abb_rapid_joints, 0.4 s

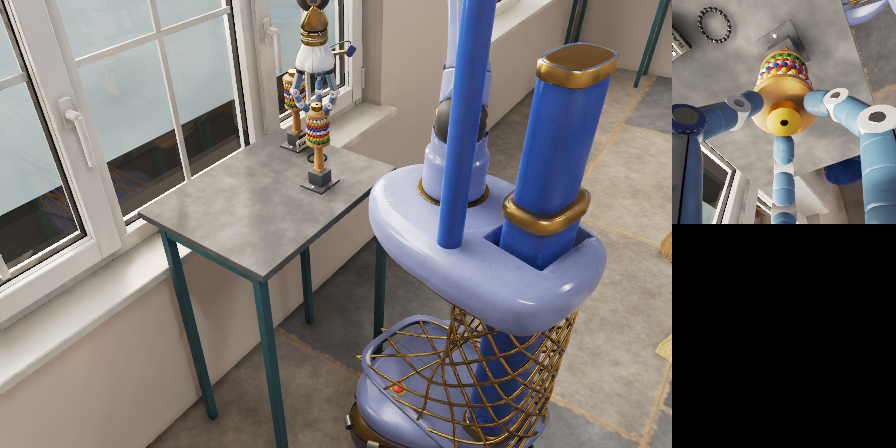R joints 55 32 97 116 -33 72 -79, 390 126 1025, 0 0 -100, -69 72 0, 37, tips 0 -27 147, 23 13 147, -23 13 146. Torso joints 499. Base. Camera -609 891 1609, 62 -51 -60, -64 -76 -2
MoveAbsJ [55.3,31.7,96.9,115.7,-33.3,71.6,-79.4], vmax, fine, tool0;
g_MoveTo 37.2;
Set_thumb [0.0,-26.7,147.0];
Set_index [23.0,13.0,147.2];
Set_middle [-23.1,13.2,146.3];
Set_torso [499.2];
Set_base [0.0,0.0,0.0];

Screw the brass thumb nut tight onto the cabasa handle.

MoveAbsJ [53.9,37.5,99.8,115.9,-38.3,75.0,-95.4], vmax, fine, tool0;
g_MoveTo 37.4;
Set_thumb [0.0,-26.8,147.0];
Set_index [23.1,13.0,147.1];
Set_middle [-23.2,13.3,146.2];
Set_base [0.0,0.1,0.0];
